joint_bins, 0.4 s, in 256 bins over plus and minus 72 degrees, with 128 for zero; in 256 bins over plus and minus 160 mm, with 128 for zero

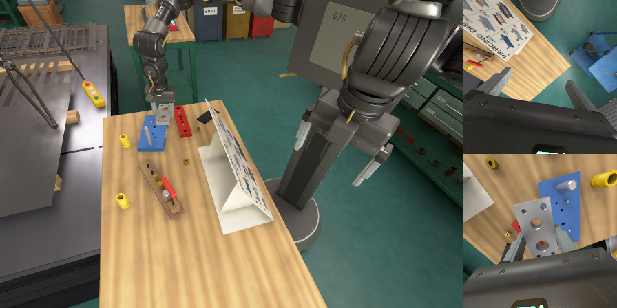R joints 91 67 -121 94 -61 -1 -109, 436 -530 996, 0 0 -100, 71 -70 0, 56. L joints 121 17 -102 97 -85 30 168, 511 131 1317, 0 0 -100, 0 100 0, 110. Torso joints 924. Base. Camera 845 163 1635, -52 -40 -76, -67 74 6

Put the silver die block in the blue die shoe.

127 129 128 118 129 132 118 106 128 128 128 128 128 128 128 255 128 128 128 128
